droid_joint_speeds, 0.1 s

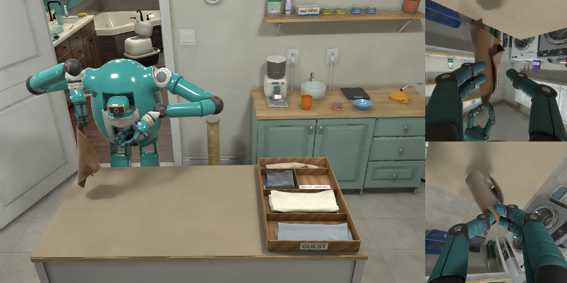R joints 110 40 -56 78 86 -103 26, 551 -50 1164, 27 5 -96, 78 57 25, 0, tips 0 -5 143, 12 5 144, -12 7 145. L joints 49 68 -35 129 -121 36 110, 485 84 1033, 56 -72 -40, 79 61 0, 33, tips 0 26 145, 12 -24 146, -12 -24 147. Torso joints 468. Base. Camera 2015 549 1878, -87 -3 -48, -2 100 -3

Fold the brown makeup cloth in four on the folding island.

[0.00, 0.00, 0.00, 0.00, 0.00, 0.00, 0.00, 1.00, 0.000, 0.000, 0.000, 0.000, 0.000, 0.000, 0.000, 0.000, 0.000, 0.00, 0.00, 0.00, 0.00, 0.00, 0.00, 0.00, 0.74, 0.000, 0.000, 0.000, 0.000, 0.000, 0.000, 0.000, 0.000, 0.000, 0.000, 0.000, 0.000, 0.00]
